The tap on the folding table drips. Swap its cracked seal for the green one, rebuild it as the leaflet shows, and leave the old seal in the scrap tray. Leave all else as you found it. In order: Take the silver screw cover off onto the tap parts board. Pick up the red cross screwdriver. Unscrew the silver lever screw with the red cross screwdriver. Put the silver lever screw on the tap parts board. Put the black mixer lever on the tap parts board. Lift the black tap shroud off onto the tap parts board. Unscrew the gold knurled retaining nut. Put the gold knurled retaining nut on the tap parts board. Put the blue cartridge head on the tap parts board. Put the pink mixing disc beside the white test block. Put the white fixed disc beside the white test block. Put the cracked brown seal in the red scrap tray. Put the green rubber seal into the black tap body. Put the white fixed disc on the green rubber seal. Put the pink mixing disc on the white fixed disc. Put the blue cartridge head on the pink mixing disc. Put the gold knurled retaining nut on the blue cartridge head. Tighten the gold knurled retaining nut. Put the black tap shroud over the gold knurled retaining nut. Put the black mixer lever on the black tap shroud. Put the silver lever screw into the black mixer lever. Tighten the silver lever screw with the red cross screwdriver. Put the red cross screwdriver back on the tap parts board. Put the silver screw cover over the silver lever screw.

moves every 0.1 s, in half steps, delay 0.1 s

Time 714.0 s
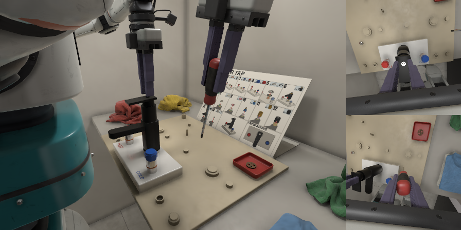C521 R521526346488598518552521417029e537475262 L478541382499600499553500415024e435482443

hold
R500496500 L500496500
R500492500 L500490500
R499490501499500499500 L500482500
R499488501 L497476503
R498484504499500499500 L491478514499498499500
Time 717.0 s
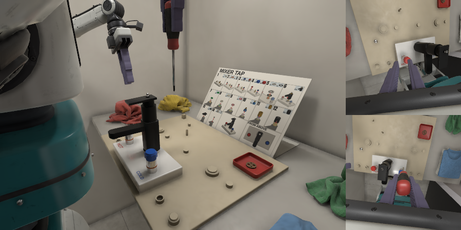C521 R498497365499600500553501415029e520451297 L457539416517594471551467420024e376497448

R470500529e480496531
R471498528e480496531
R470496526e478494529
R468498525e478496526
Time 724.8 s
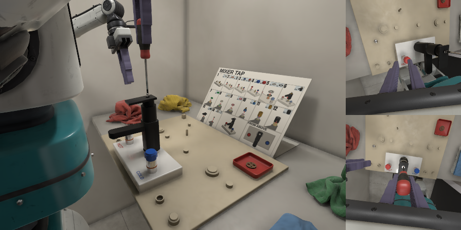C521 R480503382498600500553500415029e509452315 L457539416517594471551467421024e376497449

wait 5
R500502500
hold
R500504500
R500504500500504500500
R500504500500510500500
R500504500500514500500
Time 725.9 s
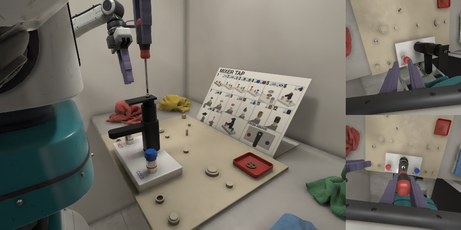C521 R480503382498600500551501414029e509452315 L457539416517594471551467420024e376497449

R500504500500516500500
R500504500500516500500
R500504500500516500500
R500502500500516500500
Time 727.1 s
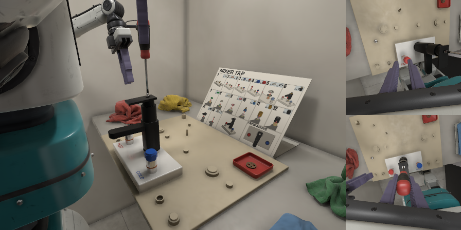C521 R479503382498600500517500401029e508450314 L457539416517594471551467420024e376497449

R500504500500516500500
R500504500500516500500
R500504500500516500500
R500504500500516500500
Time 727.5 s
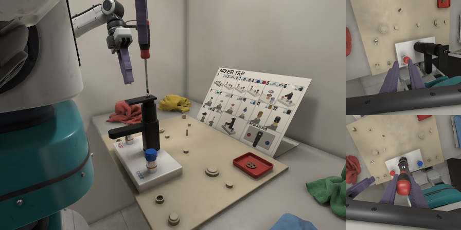C521 R479503382498600500505501400029e507449313 L457539416517594471551467420024e376497449

R500502500500516500500
R500504500500516500500
R500504500500516500500
R500504500500516500500
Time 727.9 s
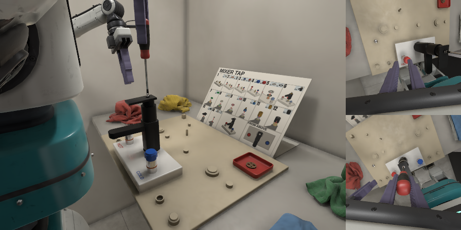C521 R479503382499600501493501400029e506448313 L457539416517594471551467420024e376497449

R500502500500516500500
R500504500500516500500
R501504501499516501500
R501502501499516501500
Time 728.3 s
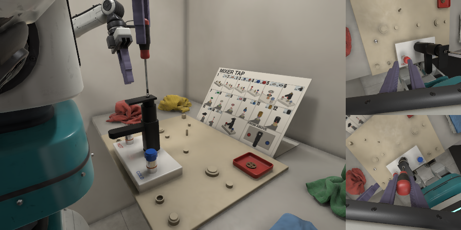C521 R479503382499600501480501402029e506447312 L457539416517594471551467420024e376497449

R500502500500516500500
R501502501500514500500
R500502500500514500500
R500504500500516500500
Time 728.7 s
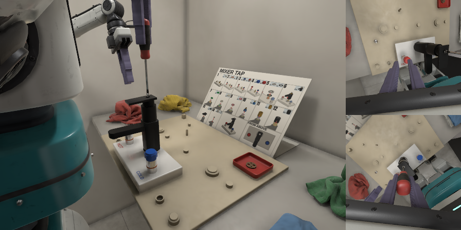C521 R479503382498600501469500405029e505447313 L457539416517594471551467420024e376497449

R500504500500516500500
R500502500500516500500
R500504500500516500500
R500504500500516500500
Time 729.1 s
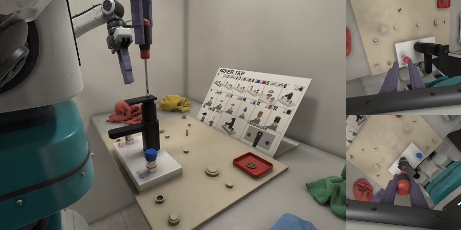C521 R479503382499600501458500409029e505446312 L457539416517594471551467420024e376497449

R500502500500516500500
R500504500500516500500
R500504500500516500500
R500502500500516500500
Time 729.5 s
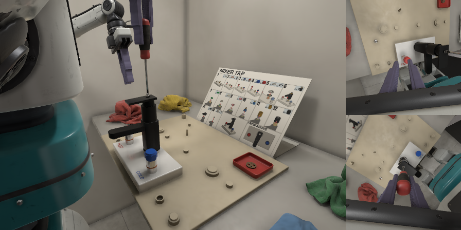C521 R479503382499600501447500415029e504445312 L457539416517594471551467420024e376497449

R500502500500514500500
R500504500500514500500
R500504500500516500500
R500502500500516500500
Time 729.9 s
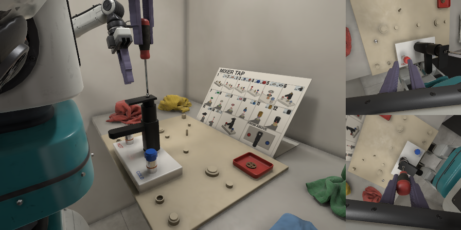C521 R479503382499600501437501422029e503445311 L457539416517594471551467420024e376497449

R500502500500516500500
R500504500500516500500
R500504500500516500500
R500502500500516500500
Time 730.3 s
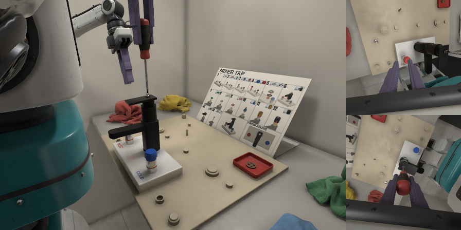C521 R479503382499600502428501431029e503444311 L457539416517594471551467420024e376497449

R500502500500516500500
R500504500500516500500
R503504503499516501500
R503504503499516501500
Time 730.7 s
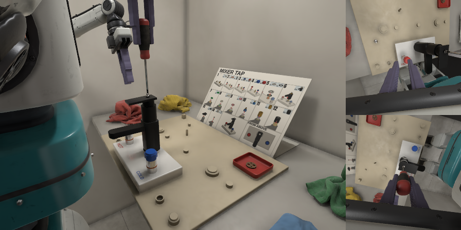C521 R479503382500600502420501440029e502443310 L457539416517594471551467420024e376497449

R500504500500516500500
R499500499501494499500
R501500501500486500500
hold
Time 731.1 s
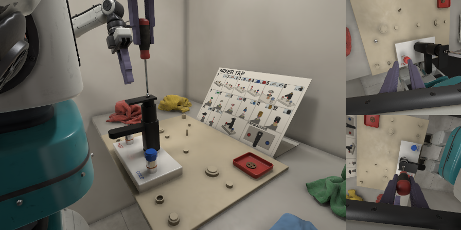C521 R479503382500600502418501442029e502443310 L457539416517594471551467420024e376497449

hold
hold
hold
R500502500
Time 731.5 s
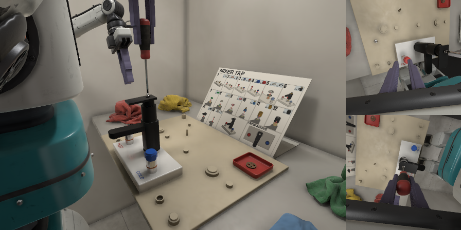C521 R479503383499600501419500442029e502443311 L457539416517594471551467420024e376497449

R500504500
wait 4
R500506500
hold
R500504500
hold
hold
R501506501
hold
R500508500
R500508500
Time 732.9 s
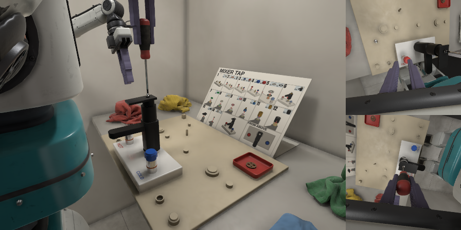C521 R479503383499600501419500442029e502443311 L457539416517594471551467420024e376497449

R501508501500508500500
R501508501500522500500
R500508500500530500500
R500508500500532500500
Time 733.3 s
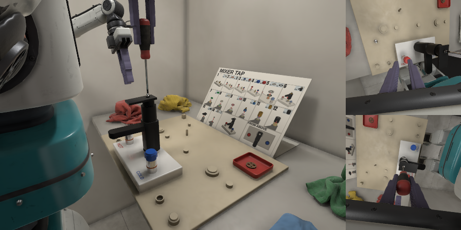C521 R479503383499600501414500448029e502443310 L457539416517594471551467420024e376497449

R501508501500534500500
R501510501500534500500
R499508501499532499500
R499508501499532499500
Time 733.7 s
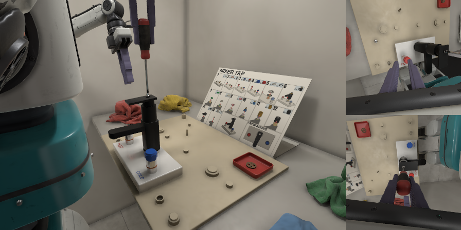C521 R479503383499600502404500471029e500441310 L457539416517594471551467420024e376497449

R501508501500534500500
R501508501500534500500
R501508501500534500500
R500508500500534500500
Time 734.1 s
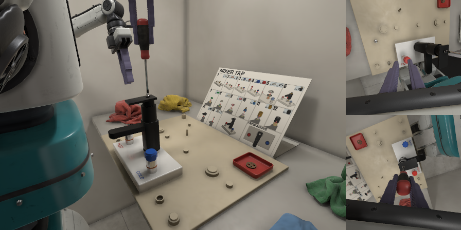C521 R479503383500600501400500496029e498440309 L457539416517594471551467420024e376497449

R500510500500534500500
R501508501500534500500
R500508500500532500500
R501508499500532500500
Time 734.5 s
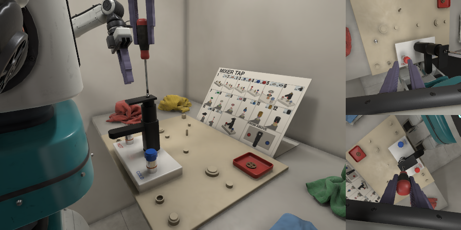C521 R479503383500600501402500521029e496439309 L457539416517594472551467420024e376497449

R501508499500534500500
R500510500500534500500
R499508501499534499500
R499508501499534499500
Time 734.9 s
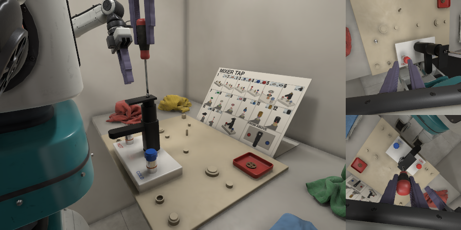C521 R479503383501600502411500545029e494437308 L457539416517594471551467420024e376497449

R501510499500534500500
R501508499500532500500
R500508500500532500500
R499508501499534499500
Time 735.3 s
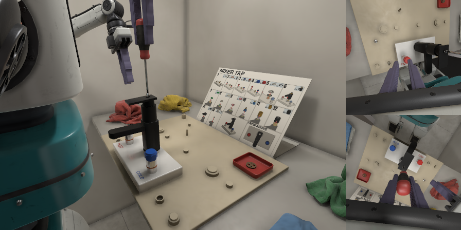C521 R479503383501600502425500566029e491436308 L457539416517594471551467420024e376497449

R503508500499534501500
R504510502499534501500
R501508499500534500500
R499508501499534499500
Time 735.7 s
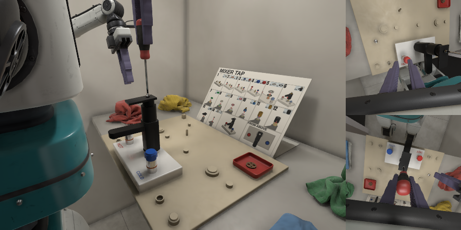C521 R480503383501600501444500583029e489435308 L457539416517594471551467420024e376497449

R499504501499524499500
R501498499500506500500
R500498500500494500500
R500498500500492500500
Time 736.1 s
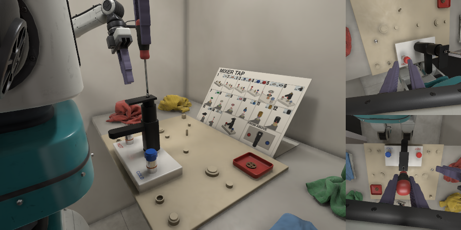C521 R480503383501600500458500591029e487434308 L457539416517594471551467421024e376497449

R500496500500494500500
R500494500
R500494500
R500496500
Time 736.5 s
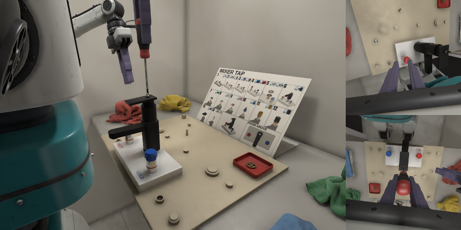C521 R480503383501600500454500589029e487434308 L457539416517594471551467421024e376497449

R500496500
hold
hold
hold
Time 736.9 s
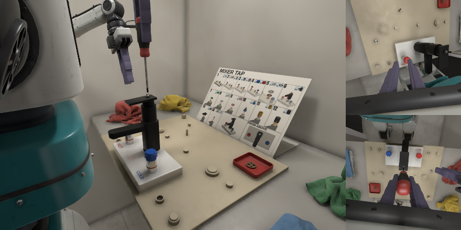C521 R480502383501600500454500589029e487434308 L457539416517594471551467421024e376497449

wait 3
Re510504502
R500500500500480500500e527512502
R500500500500446500500
R500500500500424500500
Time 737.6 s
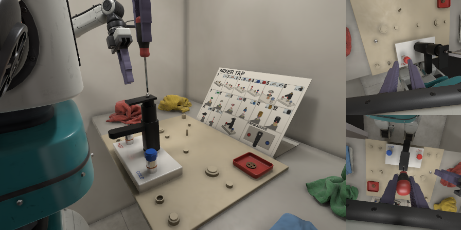C521 R480502383501600500444500583029e490436308 L457539416517594471551467421024e376497449

R499500499500418500500
R499500499500418500500
R500500500500418500500
R500500503499418501500
